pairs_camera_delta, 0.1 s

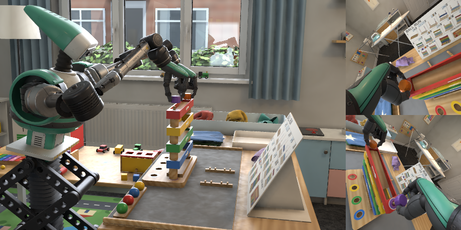R 11 -62 1474, -1 98 18, 90 -7 44, 16, tips 15 25 124, 15 66 125, 7 45 63, -10 43 56, -22 42 51. L 62 -85 1749, -1 98 19, -100 -2 6, 17, tips 14 -24 124, 18 -68 125, 6 -44 70, -10 -42 62, -21 -41 55. Base. Camera 549, 1 -98 -19

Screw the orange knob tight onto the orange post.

R: position x=+0 y=+0 z=+0 grip=-15 thumb thumb_x=+1 thumb_y=+9 thumb_z=-2 index index_x=+1 index_y=-9 index_z=-2 middle middle_x=+0 middle_y=+0 middle_z=+0 ring ring_x=+0 ring_y=+0 ring_z=+0 little little_x=+0 little_y=+0 little_z=+0 | L: position x=+1 y=+0 z=+1 rotation rx=+0.0 ry=+0.1 rz=+0.1 grip=-17 thumb thumb_x=-6 thumb_y=-21 thumb_z=-4 index index_x=+4 index_y=+19 index_z=-6 middle middle_x=+0 middle_y=+0 middle_z=+0 ring ring_x=+0 ring_y=+0 ring_z=+0 little little_x=+0 little_y=+0 little_z=-1 | base forward=+0 left=+0 turn_left=+0.0
